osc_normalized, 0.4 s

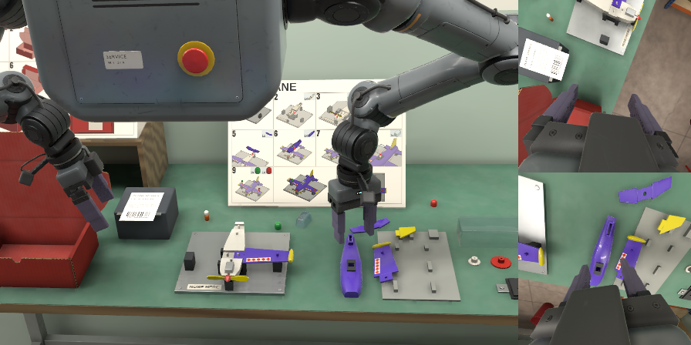R 278 -269 885, -1 -1 -100, 43 -90 0, 57. L 207 224 983, 6 -34 -94, -99 -17 0, 94. Base. Camera -936 -234 1737, 86 11 -50, 9 -99 -5

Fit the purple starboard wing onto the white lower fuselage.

[0.015, -0.338, -0.161, -0.107, -0.040, -0.618, -0.20, 0.000, 0.000, 0.000, 0.000, 0.000, 0.000, -1.00, 0.000, 0.000, 0.000]
